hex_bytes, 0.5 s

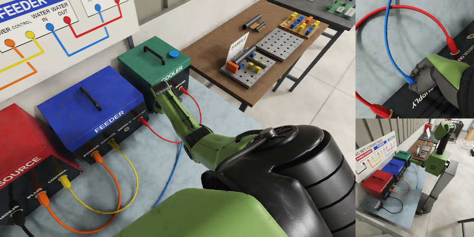R -52 723 546, 28 61 74, -48 76 -44, 12, tips 17 33 124, 25 59 126, 6 59 124, -10 43 55. Base. Head -33 58. Camera 800, 0 85 53, 100 0 0

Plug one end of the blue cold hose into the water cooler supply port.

8B37806017B68757FFB088017118298118EB8128028AD8198007EC834800800800800800
